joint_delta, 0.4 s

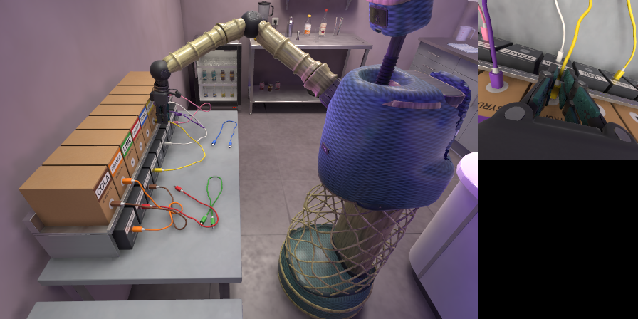R joints 129 39 38 86 -61 -65 37, 863 -349 1042, 12 -1 -99, 14 99 0, 15. Torso joints 616. Base. Camera 673 779 1637, -12 -78 -61, -99 15 1

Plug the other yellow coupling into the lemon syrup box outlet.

R484493511471503495487485 T499 B500500500
